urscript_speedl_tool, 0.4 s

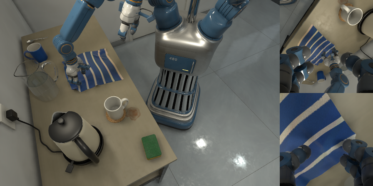R -354 724 602, 1 100 0, -31 0 -95, 48, tips 0 -36 116, 15 35 117, -15 35 117. L -70 438 584, -29 95 -11, -30 -20 -93, 46, tips 0 35 116, 16 -34 117, -15 -33 118. Camera 1584, -3 83 56, 100 4 0

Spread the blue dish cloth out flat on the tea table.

speedl(in_tool([-0.012, 0.004, 0.038, 0.00, -0.02, 0.00]), a=5) # right
rq_move(147) # right
set_thumb([0.000, 0.000, 0.000]) # right
set_index([0.000, 0.000, 0.000]) # right
set_middle([0.000, 0.000, 0.000]) # right
speedl(in_tool([0.000, 0.000, 0.000, 0.00, 0.00, 0.00]), a=5) # left
rq_move(154) # left
set_thumb([0.000, 0.000, 0.000]) # left
set_index([0.000, 0.000, 0.000]) # left
set_middle([0.000, 0.000, 0.000]) # left
